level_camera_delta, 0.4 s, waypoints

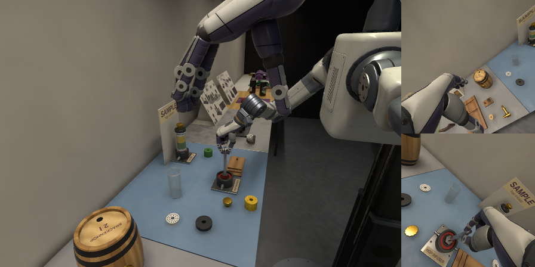R 88 434 756, 1 100 0, -98 1 22, 0, tips 16 36 124, 17 57 125, 6 45 63, -10 43 56, -22 42 51. L 40 76 255, 0 100 0, 94 0 -34, 96, tips 15 12 123, 21 -106 124, 4 -106 125, -13 -107 122, -28 -104 102. Base. Camera 608, -1 42 91, 100 4 0

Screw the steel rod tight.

R499500498500500499512t498489499i499511499m500500502r500499502l500499501 L499500499500500500500 B500500500
